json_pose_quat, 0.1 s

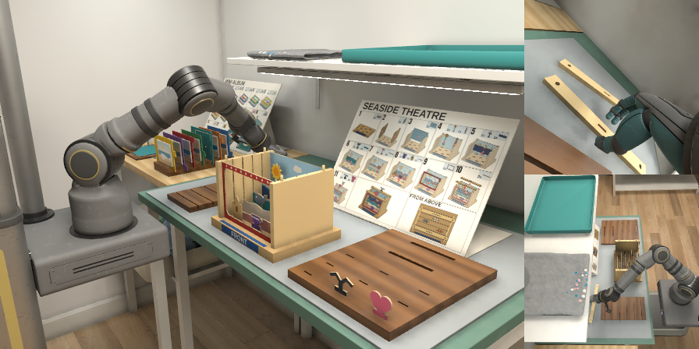R 599 52 36, 7 -1 -100, 99 -13 7, 32, tips 13 17 104, 18 62 105, 3 62 105. Base. Camera -195 -1004 445, 55 78 -29, 82 -58 -2
{"arm": {"position": [0.599, 0.052, 0.036], "rotation": [0.025, 0.750, 0.660, 0.022], "gripper": 0.032, "thumb": [0.013, 0.017, 0.104], "index": [0.018, 0.062, 0.105], "middle": [0.003, 0.062, 0.105]}, "base": [0.000, 0.000, 0.000]}

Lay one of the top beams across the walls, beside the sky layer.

{"arm": {"position": [0.602, 0.052, 0.037], "rotation": [0.018, 0.750, 0.661, 0.016], "index": [0.018, 0.061, 0.105]}}
